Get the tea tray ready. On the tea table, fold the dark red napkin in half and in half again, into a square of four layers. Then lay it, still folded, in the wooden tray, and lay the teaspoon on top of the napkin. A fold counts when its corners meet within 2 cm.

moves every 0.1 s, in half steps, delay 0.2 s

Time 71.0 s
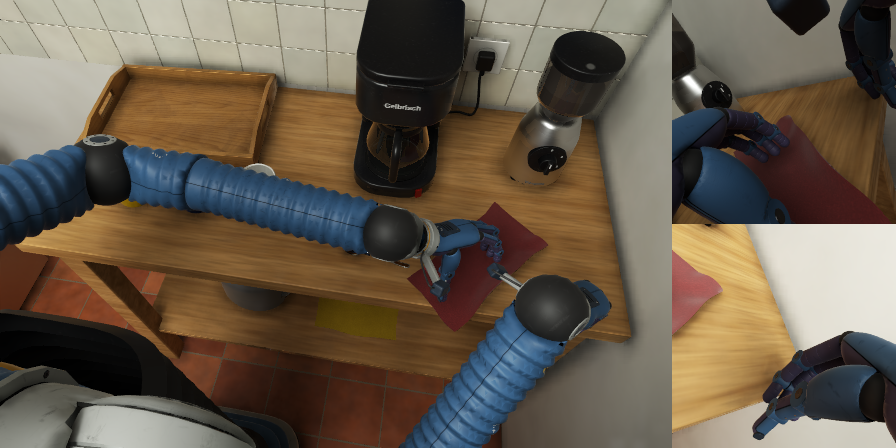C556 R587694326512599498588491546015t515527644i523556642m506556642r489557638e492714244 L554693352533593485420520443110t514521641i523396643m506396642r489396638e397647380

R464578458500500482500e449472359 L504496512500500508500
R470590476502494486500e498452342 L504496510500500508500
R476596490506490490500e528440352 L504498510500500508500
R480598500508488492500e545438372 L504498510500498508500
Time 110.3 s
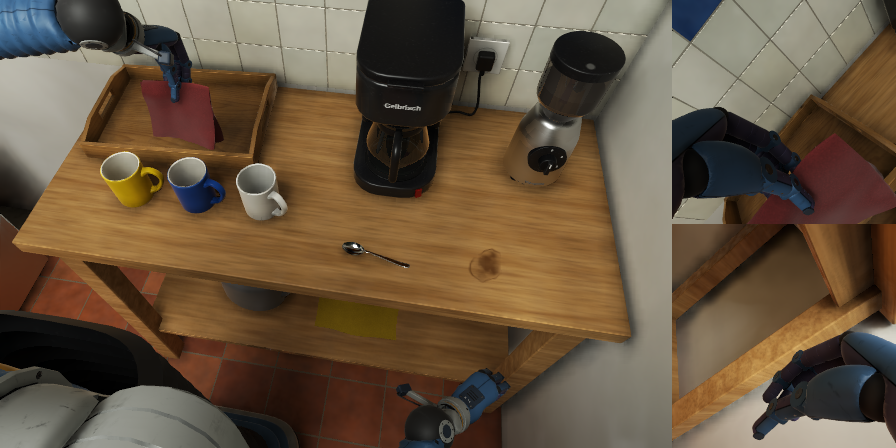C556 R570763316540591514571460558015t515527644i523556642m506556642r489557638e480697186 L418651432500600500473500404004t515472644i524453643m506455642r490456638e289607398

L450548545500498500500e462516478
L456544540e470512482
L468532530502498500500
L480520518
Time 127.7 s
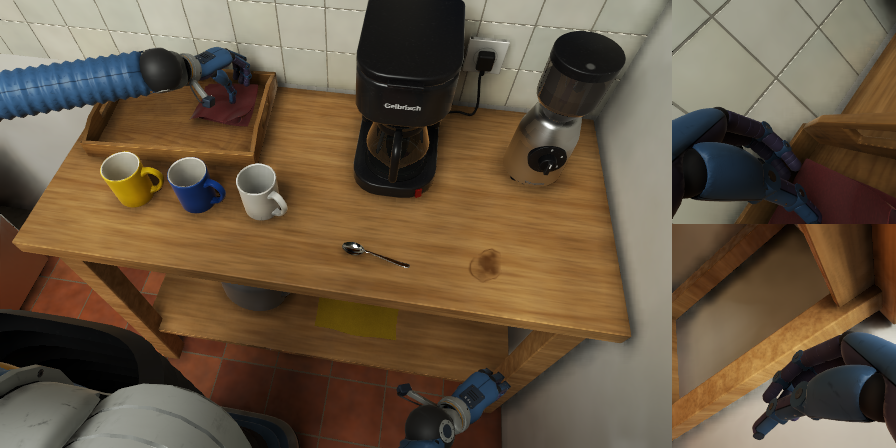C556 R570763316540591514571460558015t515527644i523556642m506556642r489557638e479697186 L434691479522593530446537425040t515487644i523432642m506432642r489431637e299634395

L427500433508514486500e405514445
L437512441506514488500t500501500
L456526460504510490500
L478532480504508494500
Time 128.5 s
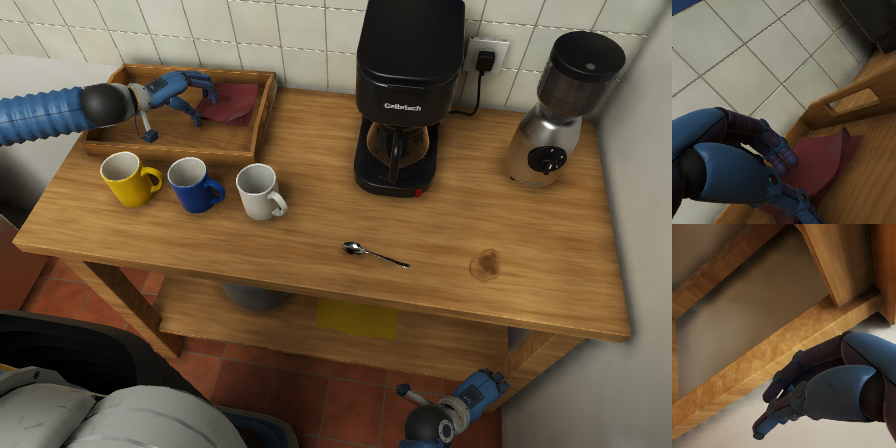C556 R570762316540591514571460558015t515527644i523556642m506556642r489557638e480697186 L416694463538586533441550437050t515491644i523426642m506426642r489426637e273640379

hold
Lt500502500
hold
L502498502
L504498510t500503499
L508498520
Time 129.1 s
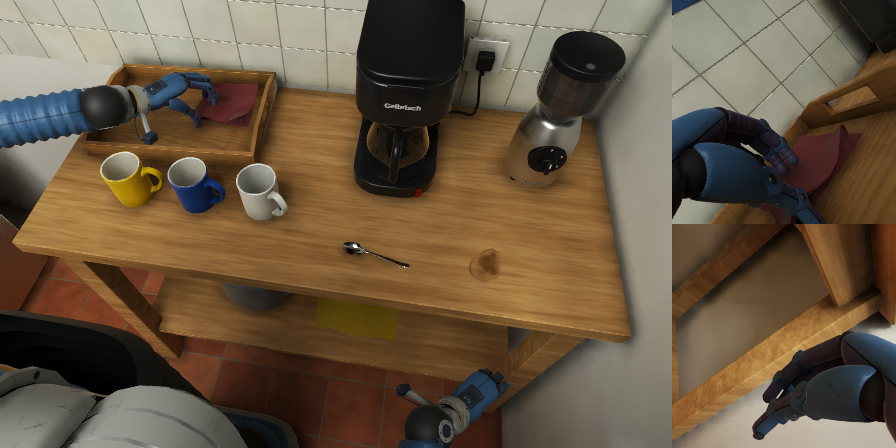C556 R570763316540591514571460558015t515527644i523556642m506556642r489557638e480697186 L416694463538586533441550437049t515490644i523426642m506426642r489426637e272641378

L510496526
L510494526500500498500
L510488524502498496500t499501500
L510480518504498496500
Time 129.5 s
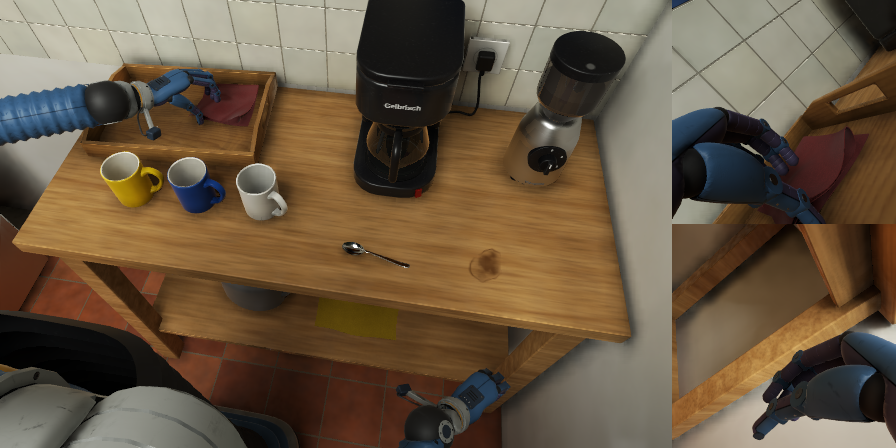C556 R570763316540591514571460558015t515527644i523556642m506556642r489557638e479697186 L417694466538586533441550437050t515492644i523426642m506426642r489426637e275640380

L510474510506500496500t499500500
L508468508506500496500t500499500
L508466506506500494500
L508468506504500494500
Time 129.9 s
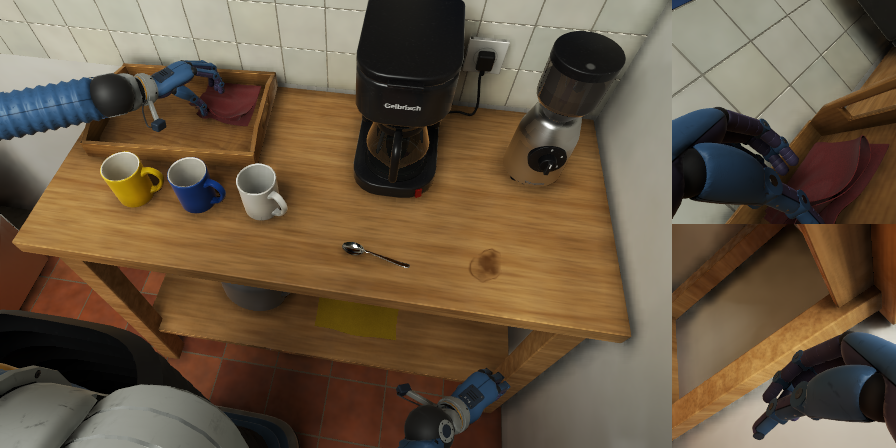C556 R570763316540591514571460558015t515527644i523556642m506556642r489557638e479697186 L419691471540585535443553437051t514492644i523426642m506426642r489426637e277641381

L504476504504500496500e502498502
L502482502
hold
hold
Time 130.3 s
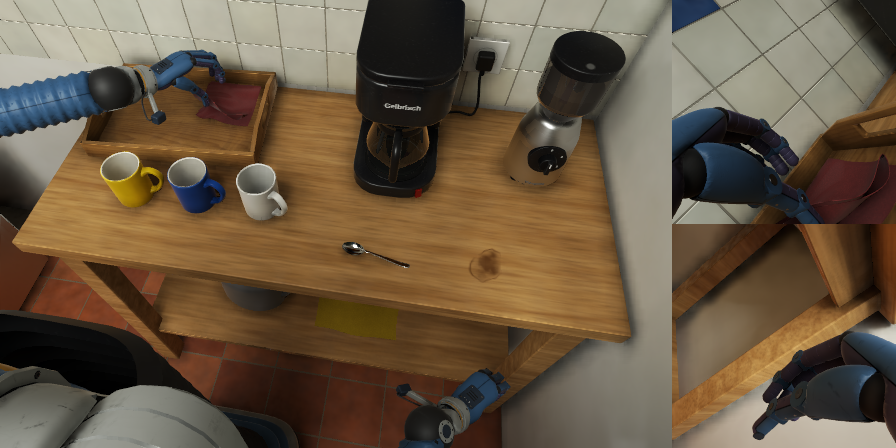C556 R570763316540591514571460558015t515527644i523556642m506556642r489557638e479697186 L421685472543582537445557439050t514491644i523426642m506426642r489426637e278641381

hold
hold
hold
L502496498
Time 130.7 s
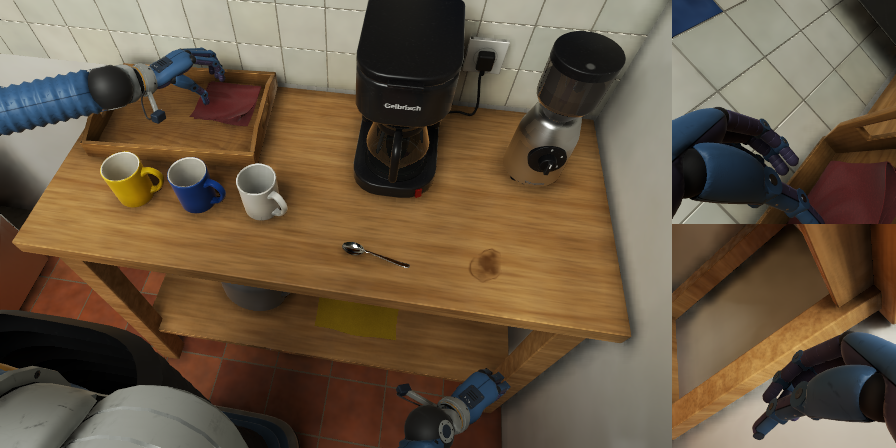C556 R570763316540591514571460558015t515527644i523556642m506556642r489557638e479697186 L421685472543582538445557439050t514491644i523426642m506426642r489426637e277641381

hold
hold
hold
L502496504500494500500t500496500i500503500m500504500r500503500
L504496508498488502500t500493500i500507500m500507500r500507500
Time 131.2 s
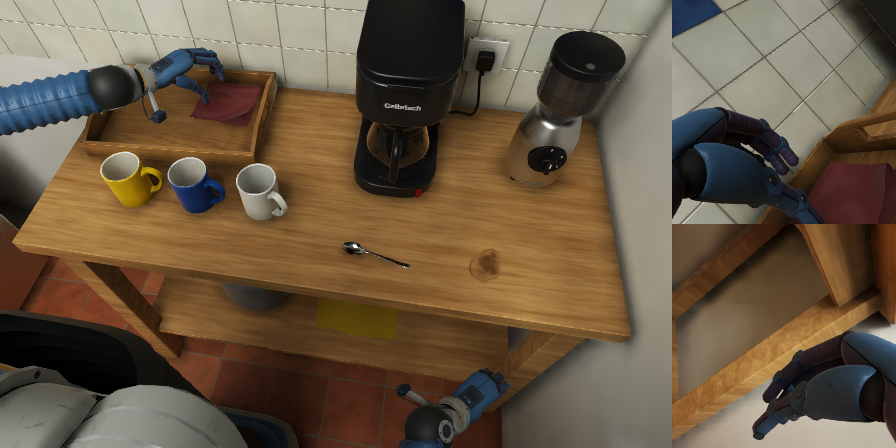C556 R570763316540591514571460558015t515527644i523556642m506556642r489557638e479697186 L422685472543582538445557439050t514491644i523426642m506426642r489426637e278641382

L510498514496480504500t500490500i500510500m500510500r500510500
L514498522494472508500t500490500i500510500m500510500r500511500
L518498524494468508500t500495500i500510500r500510500
L518498528494466508500t500495500i500505500m500505500r500505500
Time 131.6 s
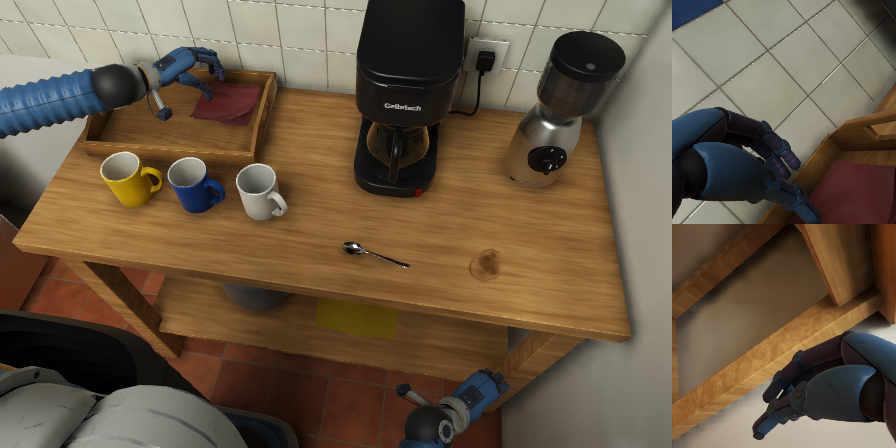C556 R570762316540591514571460558015t515527644i523556642m506556642r489557638e479697186 L422685475539583540449556434035t515483644i523433642m506433642r489433637e281643382

L518502528494466508500t500498500i500500499m500501500r500503500
L518502528494468510500t500493500i500501499m500502499e566510525
L520508530492468508500t500499500i500501500m500502500e572508525
L520514532492468508500t500498500i500500501m500501500e576510523
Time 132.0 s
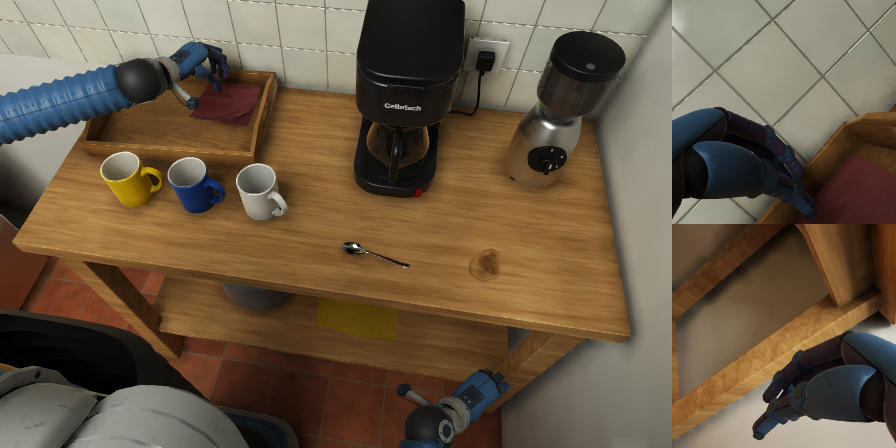C556 R570763316540591514571460558015t515527644i523556642m506556642r489557638e479697186 L425685481525587543463549421020t515476644i523441642m506441642r489442637e292648385

L516524524492474506500t500494500i499503500m500503500e566514515
L510530516494482506500t500500499i500502500m500501500e548514506
L504530506498490502500t500502500e530514500
L502524500500494500500
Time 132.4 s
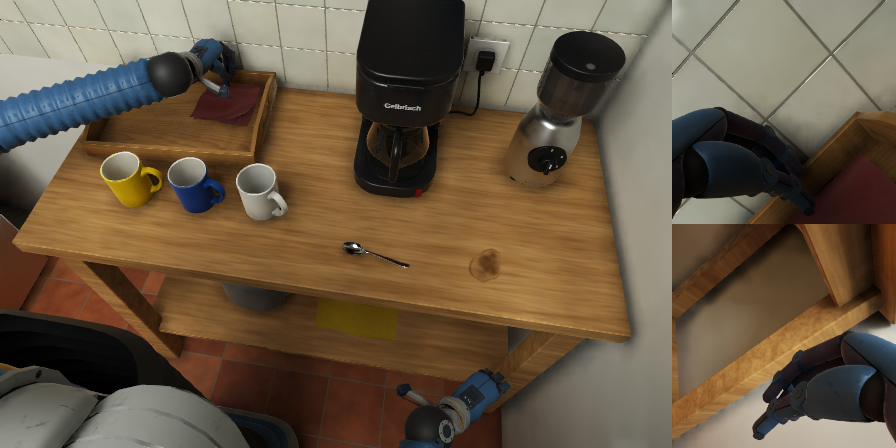C556 R570763316540591514571460558015t515527644i523556642m506556642r489557638e479697186 L429689487512590541478543412014t515472644i523442642m506443642r489443637e306650389

L496516498
L498508498
hold
L500500498
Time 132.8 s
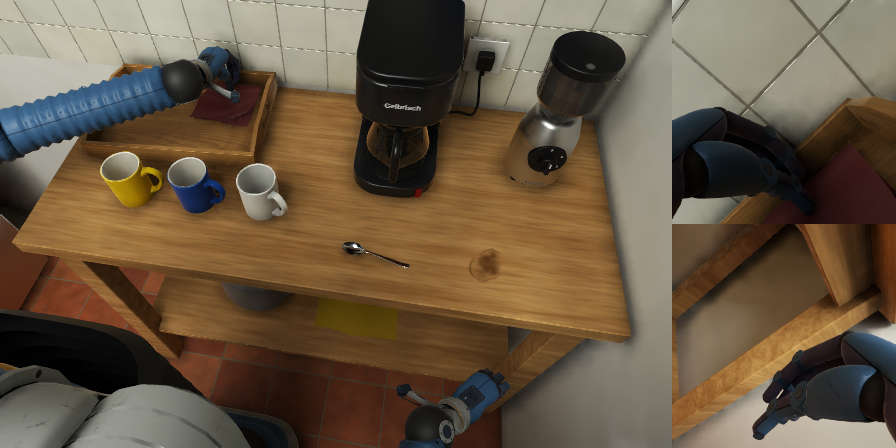C556 R570763316540591514571460558015t515527644i523556642m506556642r489557638e479697186 L429695488509591540483541411015t515474644i523444642m506444642r489443637e310653389

hold
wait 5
L498502500498500502500
L498504500
hold
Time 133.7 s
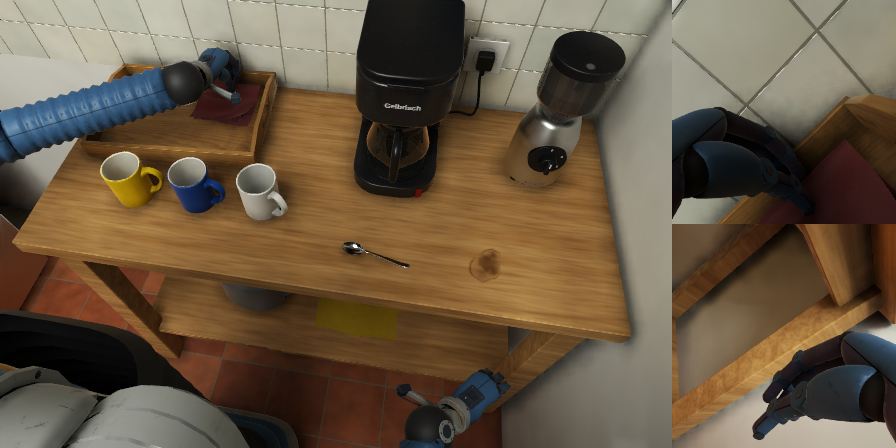C556 R570763316540591514571460558015t515527644i523556642m506556642r489557638e479697187 L429696488508591541483541411015t515473644i523444642m506444642r489443637e310653389

Lm500499501
hold
Lt500500499
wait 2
Lt500502500
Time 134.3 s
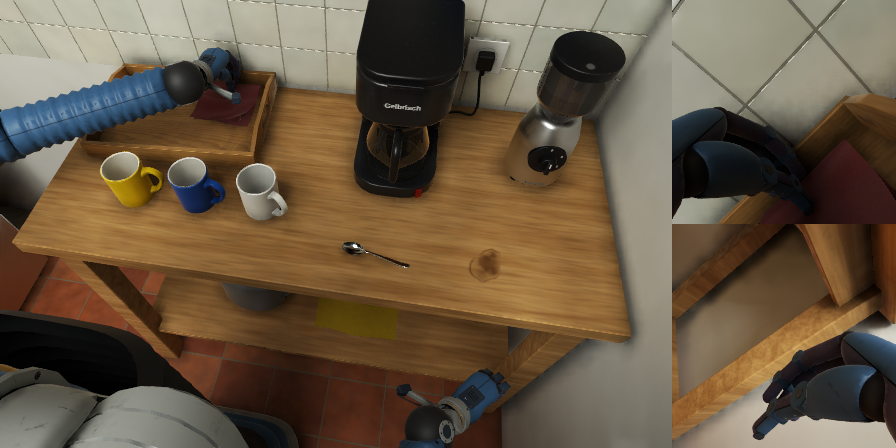C556 R570763316540591514571460558015t515527644i523556642m506556642r489557638e479697187 L429696488508591540482541411014t515472644i523444642m506444642r489443637e310653389

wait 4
Lt500502500i500499500
L496504496t500506500i500496500m500495501r500496500
L492504492500502498500t500511500i500493500m499490501r500493500
L490502486496502500500t500516500i500490501m499486501r500490500
L488502482490500502500t499519499i500492500m499487500
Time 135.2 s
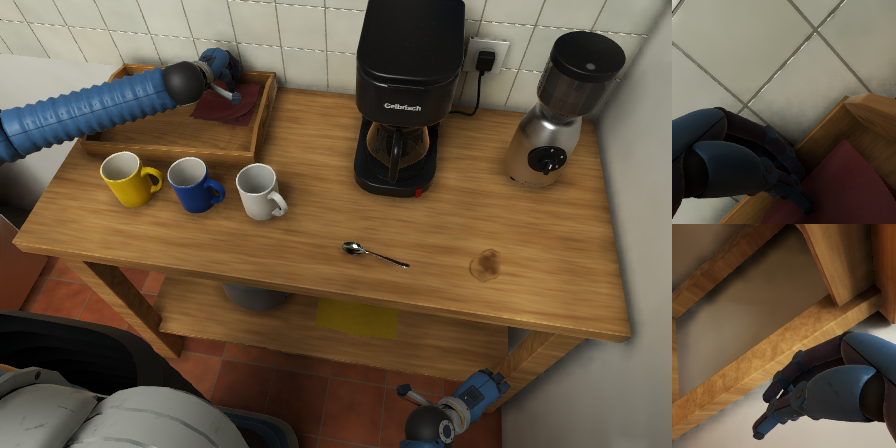C556 R570763316540591514571460558015t515527644i523556642m506556642r489557638e479697187 L429696487508591541482541411016t515473644i523442642m506443642r489442637e310653389

L488504480480500504500t499519499m500494500
L486508482472500506500t499517498m501502499
L486508488466500506500t499516497
L488506490464500508500
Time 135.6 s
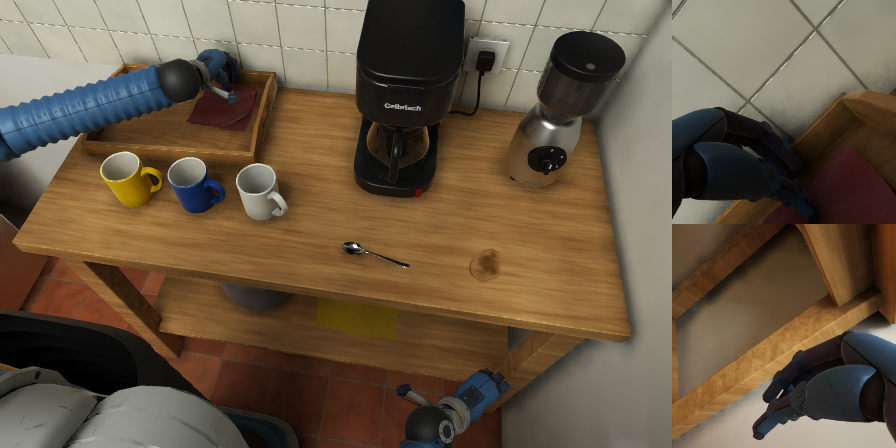C556 R570763316540591514571460558015t515527644i523556642m506556642r489557638e479697187 L428695484507594535481535408036t515481645i523432642m505428643r489432637e308652389

L490506492464500508500m500501500
L492504494466500508500m500501500
L494500496470500506500t500504499
L496498498474502504500t500502499
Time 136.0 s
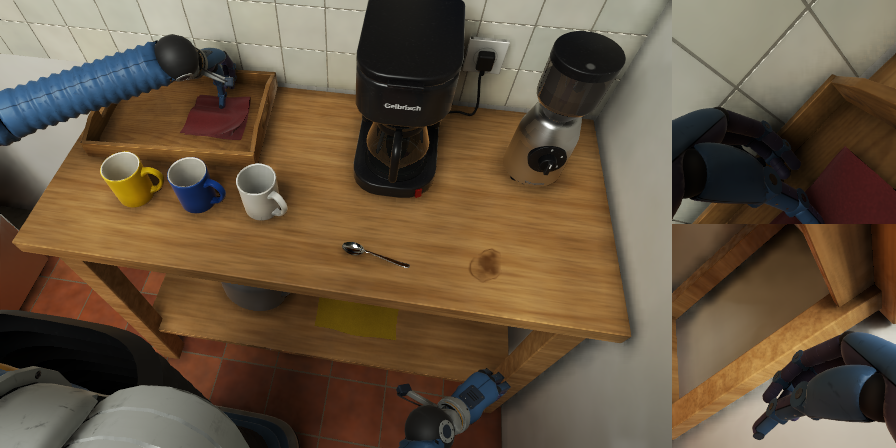C556 R570763316540591514571460558015t515527644i523556642m506556642r489557638e479697187 L426696481502599511480511403045t515492644i523432642m506431642r489432637e311647392

L496496500484500502500t500500499
L498496498t500494500
Lt500494500
Lt500496500
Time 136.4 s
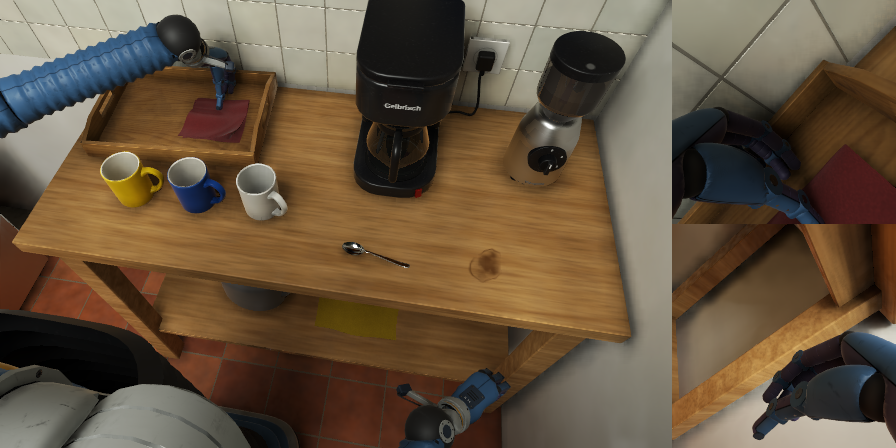C556 R570763316540591514571460558015t515527644i523556642m506556642r489557638e479697186 L425697480499600492480492402045t515492644i523432642m506432642r489432637e315644394

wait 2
Lt500499500r500501500
L496498496t500496500i500503500m500504500r500504500
L494500492502500500500t500495500i500504500m500505500r500505500
L494502492t500495500i500504500m500505500r500505500
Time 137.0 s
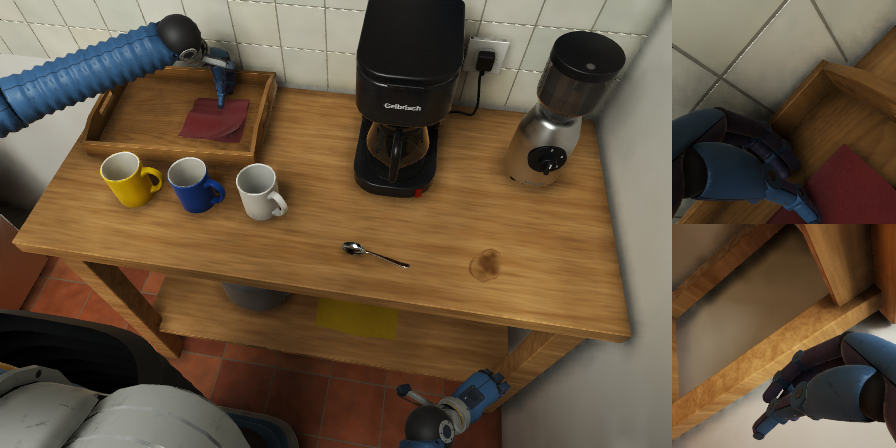C556 R570763316540591514571460558015t515527644i523556642m506556642r489557638e479697186 L425697480499600492480492402038t515485644i523432642m506432642r489432637e316644394

L496502492t499495500i500504500m500505500r500505500
L496500492502500500500t499495500i500504500m500505500r500505500
L496500492504500500500t500495500i500504500m500505500r500505500
L494500488514500498500t500495500i500504500m500505500r500505500
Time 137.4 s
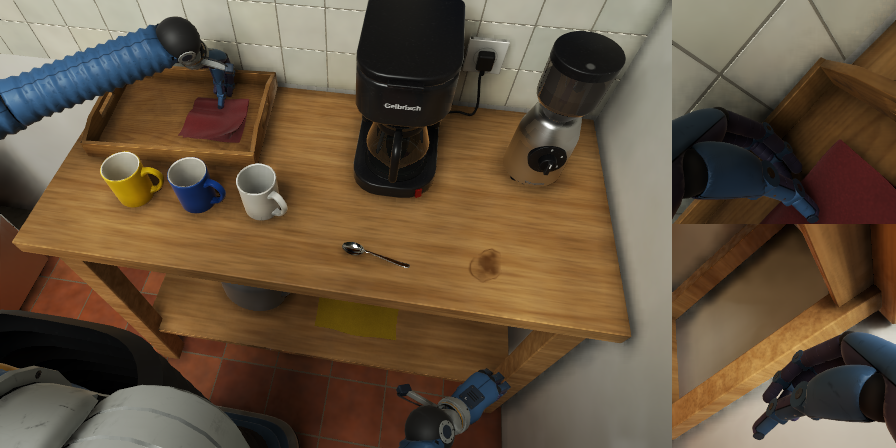C556 R570763316540591514571460558015t515527644i523556642m506556642r489557638e479697186 L425697479499600493480493402027t515479644i523437642m506438642r489438637e315645394

L492498486526500494500t500495500i500504500m500505500r500505500
L492498484532500494500t500495500i500504500m500505500r500505500
L494502482532500494500t500495500i500505500m500505500r500505500
L494502486524500494500t500495499i500504500m500505500r500505500
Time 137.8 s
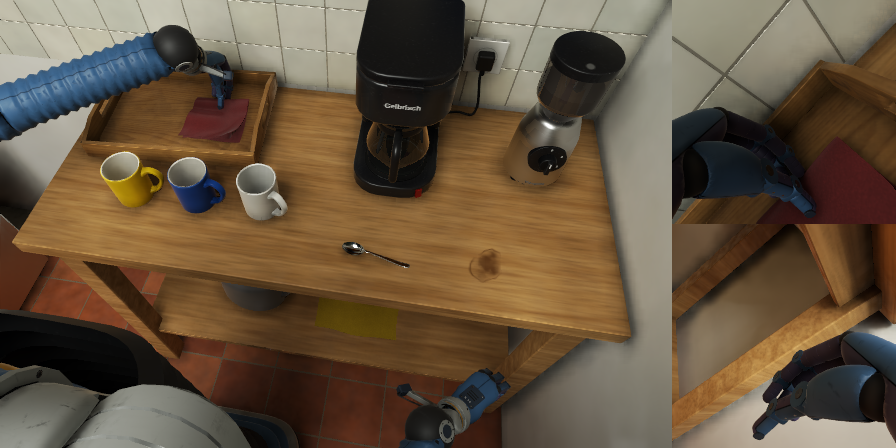C556 R570763316540591514571460558015t515527644i523556642m506556642r489557638e479697187 L424697477500600503480503402016t515475644i523442642m506445642r489445638e310647392

L496504488514500496500t500495499i500505500m500505500r500505500
L496504494t500495499i500505500m500505500r500505500
Lt500495499i500505500m500505500r500505500
L496502498t500495499i500505500m500505500r500505500
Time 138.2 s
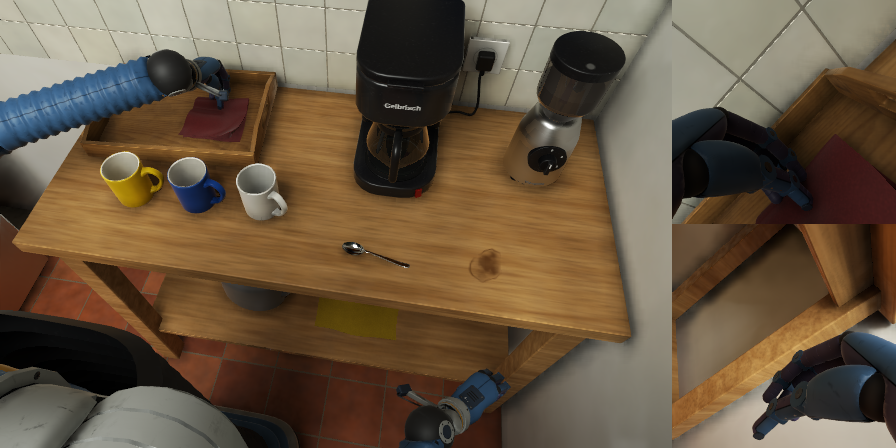C556 R570763316540591514571460558015t515527644i523556642m506556642r489557638e479697187 L424697475504598519480520404003t515468644i523448642m506451642r489451638e305651388

Lt500495499i500505500m500505499
Lt500495499i500506500m500504499
Lt500499500i499503499m500502499
Lt500493499i498504497m500504498
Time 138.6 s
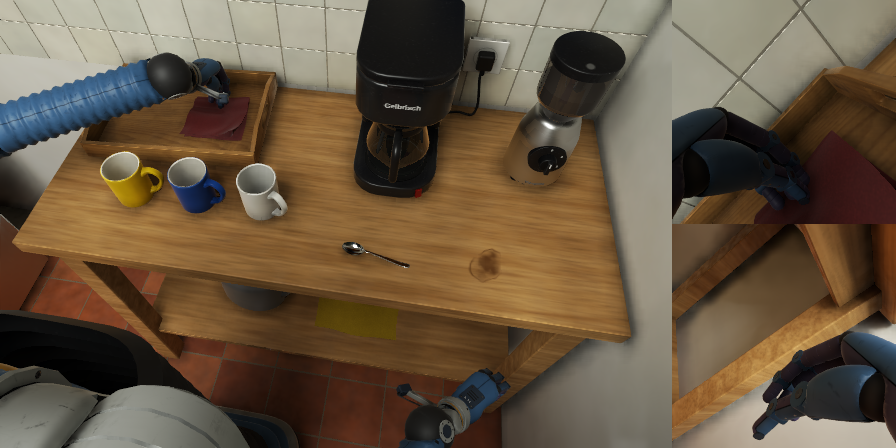C556 R570763316540591514571460558015t515527644i523556642m506556642r489557638e479697187 L424697475504598520480520404000t515463643i524453643m506456643r489458638e305651388

Lt500487498i497507496m500506497
Lt501484498i498508496
Lm499506497
L498496498
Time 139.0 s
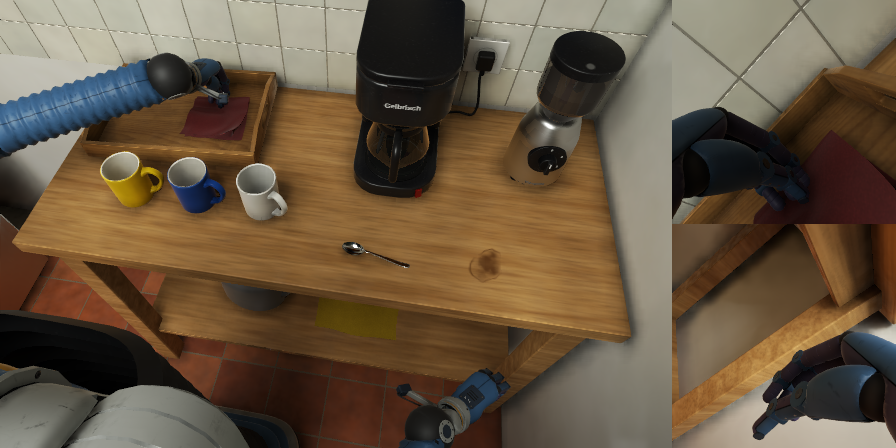C556 R570763316540591514571460558015t515527644i523556642m506556642r489557638e479697187 L424697475504598520480520404000t515462643i523454642m507456643r489458638e305651388

L496490498t500491500i498503498m499501498r500496500
L492480500502502500500t500508502i500491500m500489501r500490500
L478464500506510500500t500524501i500482500m500473502r500478500
L460448498512518500500t500528500i501481499m500480500r500475500
L442448497516524502500i499484500m500485498
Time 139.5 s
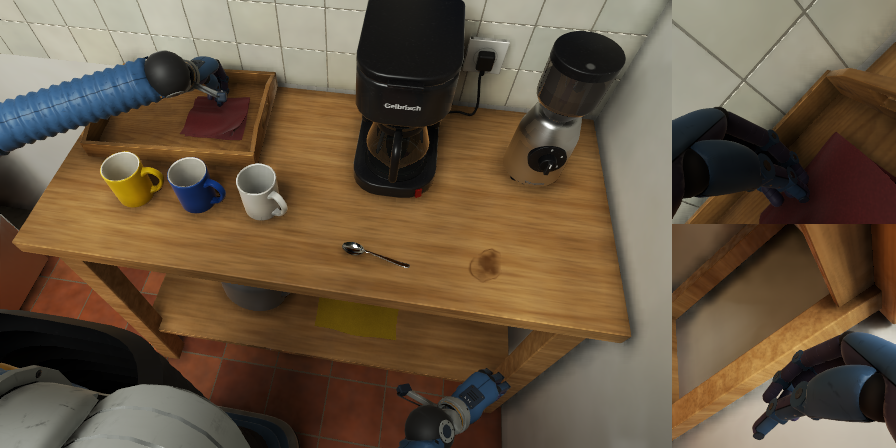C556 R570763316540591514571460558015t515527644i523556642m506556642r489557638e479697187 L423695475504598521479521405000t515464645i523449642m506449643r489451638e304651388

L430462497516528504500r500491500e412466479
L424476497518532504500e406464473
L422480497518532504500i500499500
L424486497518532504500
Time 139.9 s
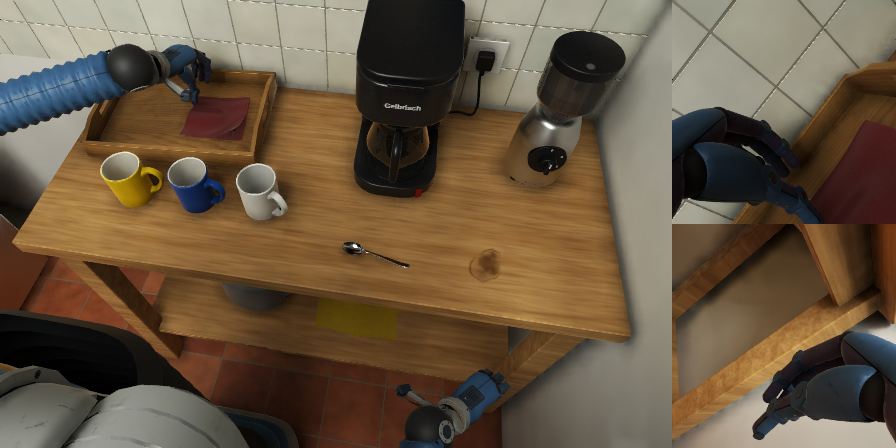C556 R570763316540591514571460558015t515527644i523556642m506556642r489557638e479697186 L411686475506595531462531413044t515489644i523429642m506429642r489428638e289645385

L428490499518530502500
L432500497520530502500
L434506497520530502500
L436510499520530502500e438472463
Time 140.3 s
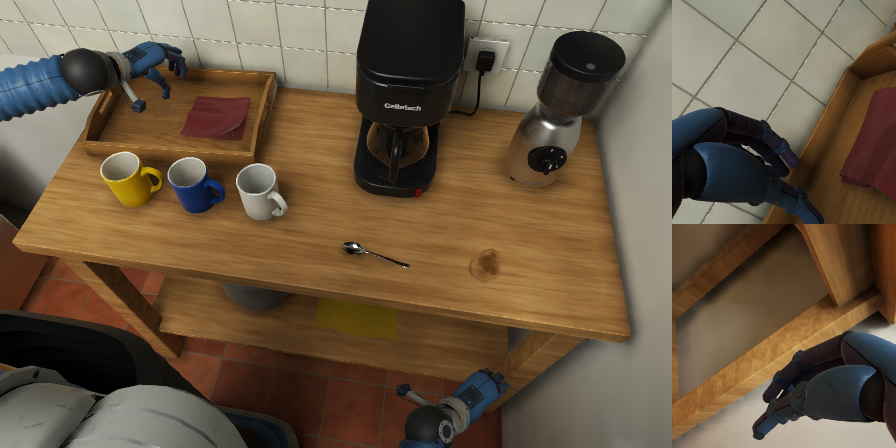C556 R570762316540591514571460558015t515527644i523556642m506556642r489557638e479697186 L396684476512590542443540429045t515489644i523429642m506429642r489428638e271639378

L438514501522530502500e446474465
L442518501522528502500
L448520501520526502500
L462516500514520500500
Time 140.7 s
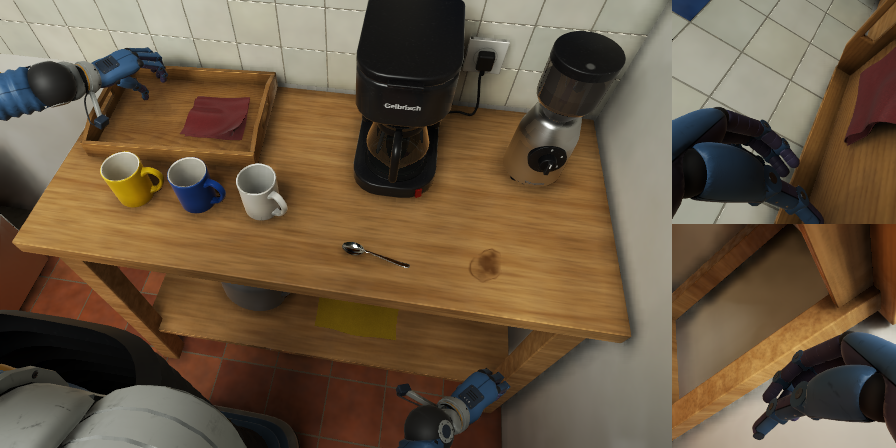C556 R570762316540591514571460558015t515527644i523556642m506556642r489557638e479697187 L383687477520583552429549450045t515489644i523429642m506429642r489428638e258634370

L474510500510512500500
L488502498506506500500
hold
hold
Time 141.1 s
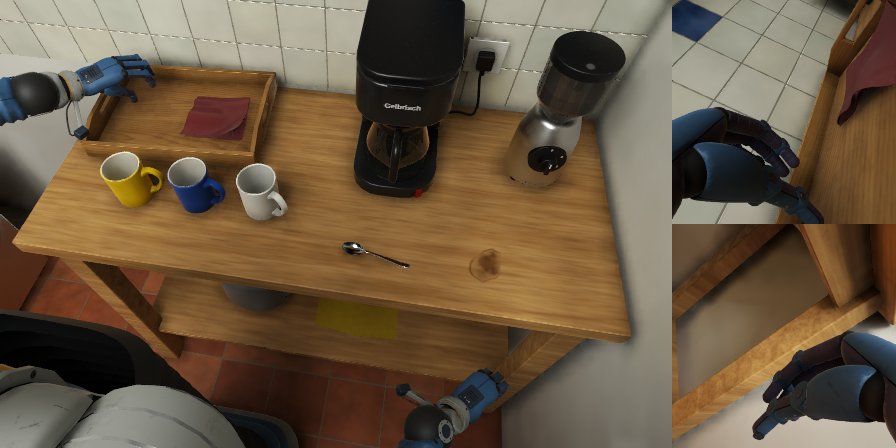C556 R570762316540591514571460558015t515527644i523556642m506556642r489557638e479697187 L376690478526578557423553464045t515489644i523429642m506429642r489428638e252632365

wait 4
L504496498
hold
hold
hold
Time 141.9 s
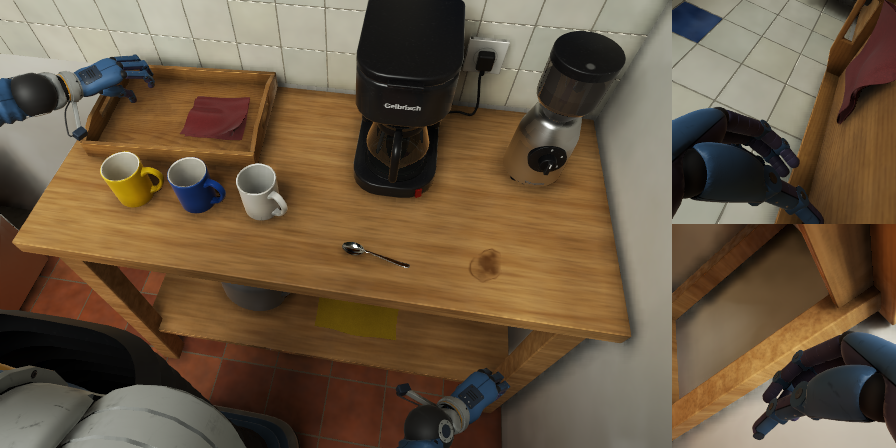C556 R570762316540591514571460558015t515527644i523556642m506556642r489557638e479697187 L376690478527578557423553464045t515489644i523429642m506429642r489428638e251632365

L510492498494498502500t500497500i500502500m500502500r500503500
L524488498488494504500t500495500i500505500m500505500r500505500
L544482498480486506500t500495500m500505500r500505500
L558480497474480508500t500495500i500505500m500505500r500505500
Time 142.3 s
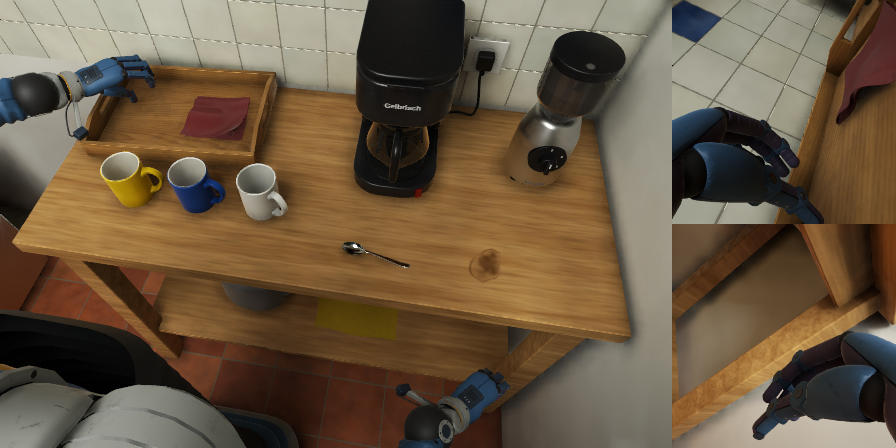C556 R570762316540591514571460558015t515527644i523556642m506556642r489557638e479697187 L377690478526579556423552463044t515488644i523429642m506429642r489428638e252631366

L566478495470480510500t499495500i500505500m500505500r500505500
L566480495468480510500t499498500i500501500m500501500r500504500
L566484497468478510500t500494500i500503499m500502499e567468563
L568488497468478508500t500499500i500501500m500501500e573474561
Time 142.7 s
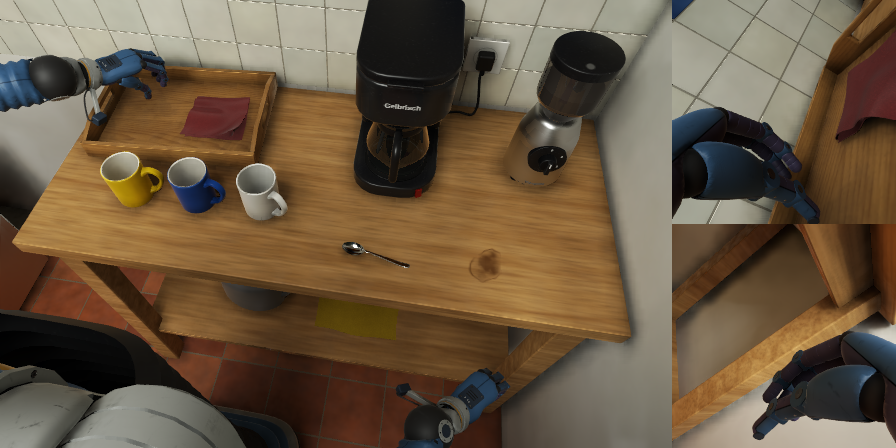C556 R570762316540591514571460558015t515527644i523556642m506556642r489557638e479697187 L387687477516588544426540446030t515481644i523436642m506436642r489435638e260625376

L568494499468478508500t500495500i500503499
L568500499468478508500t500502500i500501501m500501501
L568502499468478508500m500501500
L566508497468478506500
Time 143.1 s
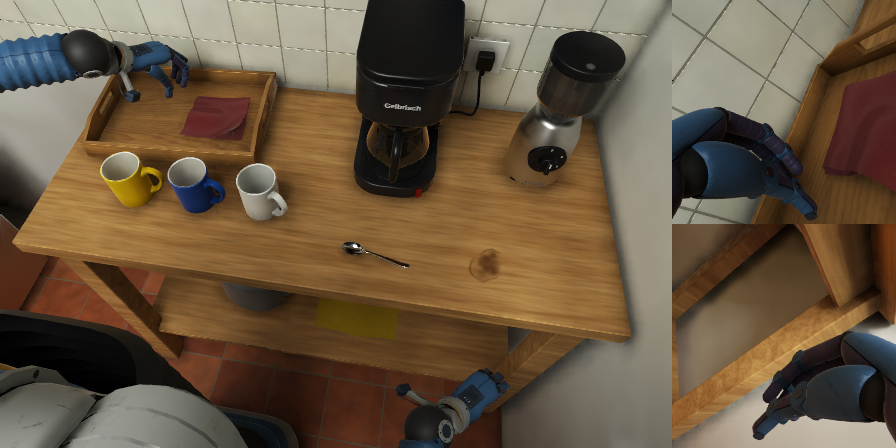C556 R570763316540591514571460558015t515527644i523556642m506556642r489557638e479697187 L400687475505597524434521428024t515477644i523438642m506438642r489437638e275619388

L558520499472482506500t500501500
L548530498478486504500e570508527
L528534498488492502500
L510530498496496502500
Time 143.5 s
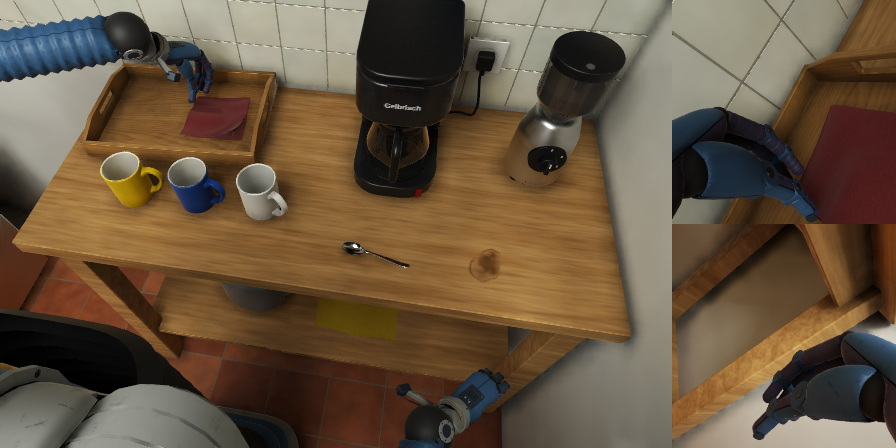C556 R570763316540591514571460558015t515527644i523556642m506556642r489557638e479697187 L413690474499600501445500416025t515479644i523439643m506438642r489437638e292620397

L500522498
L498510498
L498504498
hold
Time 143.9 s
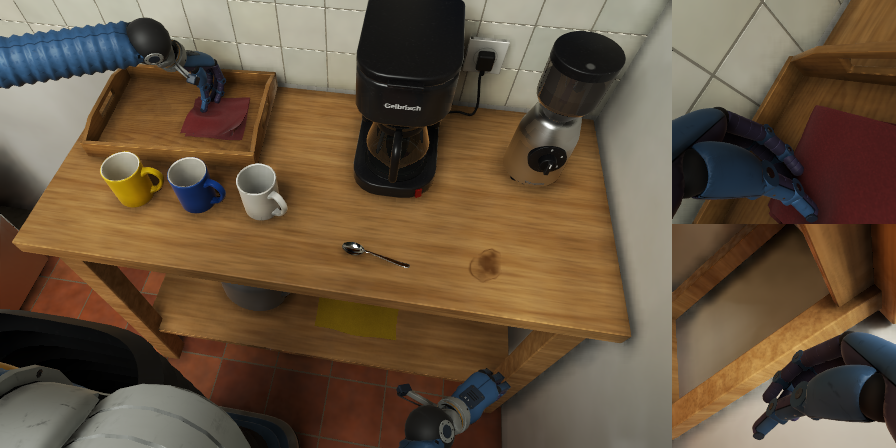C556 R570763316540591514571460558015t515527644i523556642m506556642r489557638e479697186 L417696473497600495449494414025t515479644i523439643m506438642r489437638e299622398

hold
Lt500499500
Li500499499
hold
L498500498
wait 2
